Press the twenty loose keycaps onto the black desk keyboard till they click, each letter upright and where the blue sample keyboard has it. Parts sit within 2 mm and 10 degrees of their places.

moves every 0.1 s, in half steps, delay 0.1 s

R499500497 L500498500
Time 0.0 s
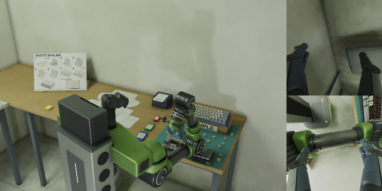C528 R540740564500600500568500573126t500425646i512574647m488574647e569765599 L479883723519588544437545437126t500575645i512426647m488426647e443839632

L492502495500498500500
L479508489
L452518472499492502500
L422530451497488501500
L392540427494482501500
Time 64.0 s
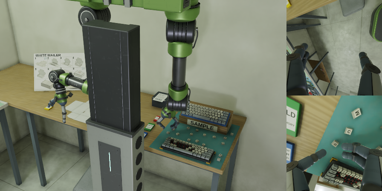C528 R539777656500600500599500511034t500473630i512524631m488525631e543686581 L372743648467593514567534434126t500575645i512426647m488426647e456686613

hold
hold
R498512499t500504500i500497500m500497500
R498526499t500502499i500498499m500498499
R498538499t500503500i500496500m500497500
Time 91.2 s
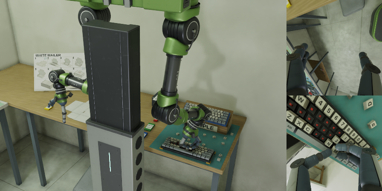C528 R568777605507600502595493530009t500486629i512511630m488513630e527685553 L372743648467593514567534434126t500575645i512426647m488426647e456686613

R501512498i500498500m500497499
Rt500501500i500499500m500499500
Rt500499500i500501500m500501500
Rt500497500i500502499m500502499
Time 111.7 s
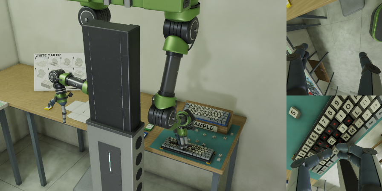C528 R555779613502600494529493405009t500487629i512513631m488514631e522679535 L372743648467593514567534434126t500575645i512426647m488426647e456686613

Rt500496500i500504500m500504500
Rt500496500i500504500m500504500
Rt500496500
hold
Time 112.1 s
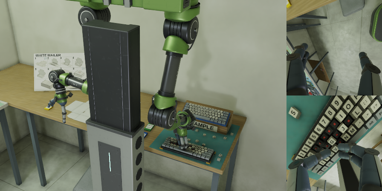C528 R555779613502600494529494405017t500483629i512517631m488518631e522679535 L372743648467593514567534434126t500575645i512426647m488426647e456686613

hold
R500494500m500500499
R500488500
hold
R501494498
hold
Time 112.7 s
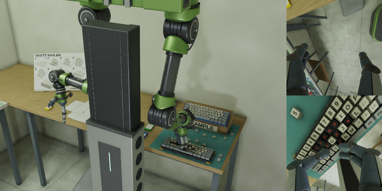C528 R555778613502600494529494404019t500481629i512518631m488518630e521679534 L372743648467593514567534434126t500575645i512426647m488426647e456686613

hold
hold
R503500492497500500500
R506500482496500499500
R508500476494500498500
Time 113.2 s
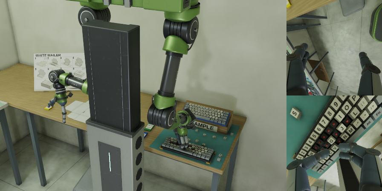C528 R555778612502600493529493405019t500481629i512518631m488518630e521679535 L372743648467593514567534434126t500575645i512426647m488426647e456686613

R509502474494500498500
R507506480
R504510488
R502512494
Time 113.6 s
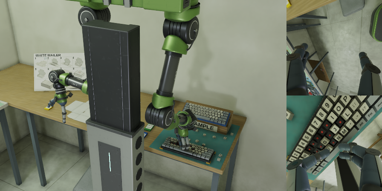C528 R557778608503600490529490405019t500481629i512518631m488518630e519678535 L372743648467593514567534434126t500575645i512426647m488426647e456686613

R501510498
hold
Rt500499501
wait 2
R510496510500498500500t500493502i500504500m500504501
